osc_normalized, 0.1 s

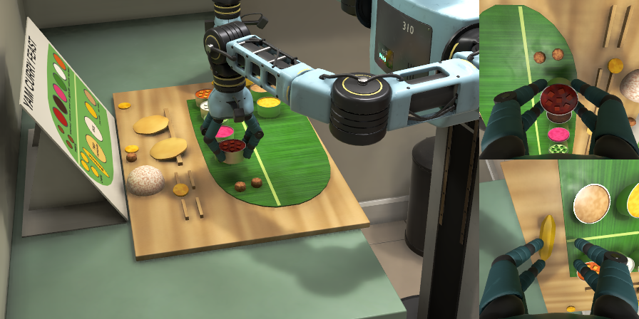R 335 -382 73, 0 1 -100, 29 96 1, 44, tips 19 -30 131, 19 30 131, -19 31 131, -19 -30 131. L 463 -27 74, 0 1 -100, 99 -17 0, 33, tips 19 25 130, 19 -25 130, -19 -26 131, -19 26 131. Base. Camera 911 1238 843, -29 -81 -51, -93 36 -3

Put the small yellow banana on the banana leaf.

[-0.015, -0.024, 0.000, 0.000, -0.003, -0.053, 0.22, 0.000, 0.000, 0.000, 0.000, 0.000, 0.000, 0.000, 0.000, 0.000, 0.000, 0.000, 0.000, 0.000, 0.000, 0.000, 0.000, 0.000, 0.000, 0.67, 0.000, 0.000, 0.000, 0.000, 0.000, 0.000, 0.000, 0.000, 0.000, 0.000, 0.000, 0.000, 0.000, 0.000, 0.000]
